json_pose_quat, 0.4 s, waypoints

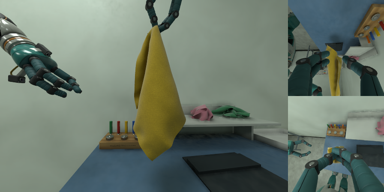R 482 -59 1312, 41 25 -88, 18 -96 -19, 0, tips 0 -5 144, 12 -2 144, -12 5 148. L 476 188 1126, 5 -74 -67, 100 0 7, 32, tips 0 25 145, 12 -24 146, -12 -24 147. Base. Head -3 0. Camera 198 -4 1107, 100 -5 0, -5 -100 0
{"right": {"position": [0.482, -0.059, 1.312], "rotation": [0.116, -0.966, -0.067, -0.220], "gripper": 0.000, "thumb": [0.000, -0.005, 0.144], "index": [0.012, -0.002, 0.144], "middle": [-0.012, 0.005, 0.148]}, "left": {"position": [0.476, 0.188, 1.126], "rotation": [0.310, 0.655, 0.637, -0.262], "gripper": 0.032, "thumb": [0.000, 0.025, 0.145], "index": [0.012, -0.024, 0.146], "middle": [-0.012, -0.024, 0.147]}, "base": [0.000, 0.000, 0.000], "head": [-0.049, 0.001]}

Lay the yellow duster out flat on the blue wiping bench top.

{"right": {"thumb": [0.000, 0.014, 0.133], "index": [0.012, -0.013, 0.138], "middle": [-0.012, -0.015, 0.138]}, "left": {"position": [0.500, 0.081, 1.104], "rotation": [0.436, 0.565, 0.556, -0.427], "middle": [-0.012, -0.023, 0.147]}, "head": [-0.047, 0.002]}
